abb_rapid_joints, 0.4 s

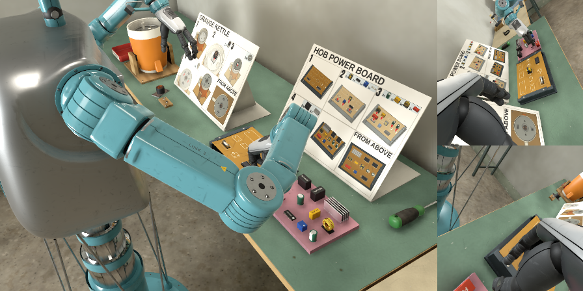R joints 51 44 -58 94 90 -75 -66, 425 -182 78, 2 -6 -100, -22 97 -6, 12, tips 15 28 125, 15 66 125, 7 43 74. L joints 35 52 -6 116 88 -96 -27, 413 284 263, 0 0 -100, -42 91 0, 96, tips 15 12 123, 21 -106 124, 4 -106 125. Torso joints 346. Base. Camera -37 -891 808, 35 72 -60, 87 -48 -8
T_ROB_R: MoveAbsJ [51.0,43.9,-57.6,93.6,90.0,-75.0,-66.5], vmax, fine, tool0;
T_ROB_R: g_MoveTo 11.8;
T_ROB_R: Set_thumb [14.8,27.8,124.7];
T_ROB_R: Set_index [15.4,65.9,125.3];
T_ROB_R: Set_middle [6.6,43.3,73.8];
T_ROB_L: MoveAbsJ [35.1,51.9,-5.7,115.6,87.9,-95.6,-27.5], vmax, fine, tool0;
T_ROB_L: g_MoveTo 96.0;
T_ROB_L: Set_thumb [15.2,12.0,123.1];
T_ROB_L: Set_index [21.2,-105.7,124.2];
T_ROB_L: Set_middle [4.1,-106.2,125.3];
Set_torso [346.1];
Set_base [0.0,0.0,0.0];

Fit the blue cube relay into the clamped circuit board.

T_ROB_R: MoveAbsJ [60.1,40.5,-62.5,72.8,94.7,-103.4,-119.5], vmax, fine, tool0;
T_ROB_R: Set_thumb [14.9,28.2,124.6];
T_ROB_R: Set_index [15.3,65.6,125.3];
T_ROB_R: Set_middle [6.6,43.3,73.9];
T_ROB_L: MoveAbsJ [35.1,51.9,-5.7,115.6,87.9,-95.7,-27.4], vmax, fine, tool0;
Set_base [0.0,-0.1,0.0];
